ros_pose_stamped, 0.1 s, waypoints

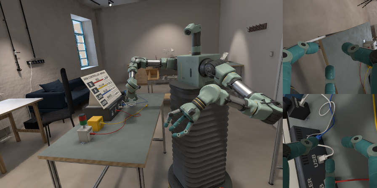R 468 -330 134, -9 -75 -65, 8 65 -76, 45, tips 0 -30 146, 26 15 147, -26 16 147. L 465 422 188, 78 -14 -62, 61 -10 79, 46, tips 0 31 147, 26 -15 146, -27 -15 146. Base. Camera 766 1011 546, -28 -92 -27, -95 31 -9
right_pose: {position: {x: 0.4679, y: -0.3302, z: 0.1336}, orientation: {x: -0.054, y: -0.907, z: 0.418, w: 0.025}}
right_gripper: {position: 0.0445}
right_thumb: {thumb_x: 0.0000, thumb_y: -0.0301, thumb_z: 0.1464}
right_index: {index_x: 0.0263, index_y: 0.0152, index_z: 0.1466}
right_middle: {middle_x: -0.0260, middle_y: 0.0156, middle_z: 0.1469}
left_pose: {position: {x: 0.4651, y: 0.4224, z: 0.1880}, orientation: {x: 0.688, y: 0.578, z: 0.281, w: 0.336}}
left_gripper: {position: 0.0456}
left_thumb: {thumb_x: 0.0000, thumb_y: 0.0310, thumb_z: 0.1467}
left_index: {index_x: 0.0265, index_y: -0.0150, index_z: 0.1465}
left_middle: {middle_x: -0.0268, middle_y: -0.0155, middle_z: 0.1463}
base: {forward: 0.0000, left: 0.0000, turn_left: 0.000}

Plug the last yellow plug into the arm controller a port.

right_pose: {position: {x: 0.3955, y: -0.3651, z: 0.1389}, orientation: {x: -0.203, y: -0.883, z: 0.411, w: 0.099}}
right_gripper: {position: 0.0443}
right_thumb: {thumb_x: 0.0000, thumb_y: -0.0302, thumb_z: 0.1464}
right_index: {index_x: 0.0260, index_y: 0.0152, index_z: 0.1465}
right_middle: {middle_x: -0.0260, middle_y: 0.0157, middle_z: 0.1469}
left_pose: {position: {x: 0.4660, y: 0.4222, z: 0.1876}, orientation: {x: 0.688, y: 0.577, z: 0.287, w: 0.334}}
left_thumb: {thumb_x: 0.0000, thumb_y: 0.0314, thumb_z: 0.1466}
left_index: {index_x: 0.0260, index_y: -0.0137, index_z: 0.1466}
left_middle: {middle_x: -0.0268, middle_y: -0.0154, middle_z: 0.1464}
base: {forward: 0.0004, left: -0.0002, turn_left: -0.001}
